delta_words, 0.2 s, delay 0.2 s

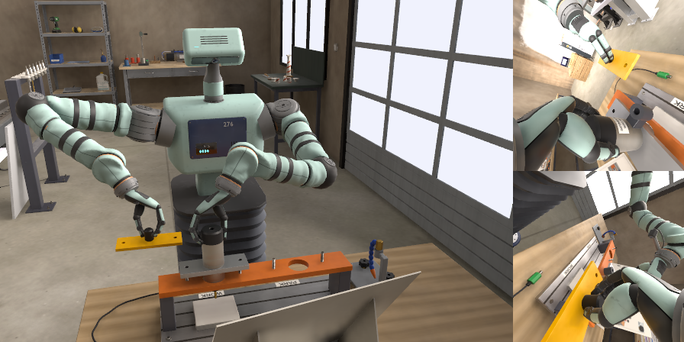R -285 525 984, 2 91 -42, 100 0 6, 17, tips 14 24 104, 18 55 105, 3 53 105. L -113 499 909, 11 94 -32, 96 -2 27, 43, tips 15 -10 105, 17 -66 105, 3 -66 106. Base. Camera 1561, 0 34 94, 100 1 0

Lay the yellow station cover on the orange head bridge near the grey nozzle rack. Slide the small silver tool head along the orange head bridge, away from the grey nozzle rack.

R up 1 away 1 close 15t501514496i499490497m500497499 L down 22 near 1 tipaway 0 close 15t503449476i500537486m501521492 B500500500
